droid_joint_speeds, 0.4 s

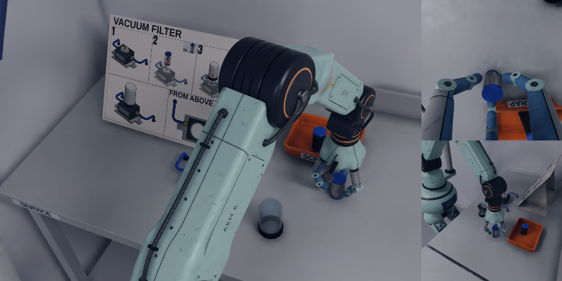R joints 13 37 91 2 44 -69, 519 -129 42, 0 0 -100, 58 81 0, 42, tips 0 -28 146, 25 15 146, -25 15 146. Torso joints 280. Base. Camera -214 -246 917, 61 37 -70, 43 -90 -10

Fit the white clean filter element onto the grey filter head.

[0.00, 0.00, 0.00, 0.00, 0.00, 0.00, 0.79, 0.000, 0.014, 0.000, -0.010, -0.006, 0.000, 0.011, -0.007, 0.000, 0.000, 0.000, 0.000, 0.000]
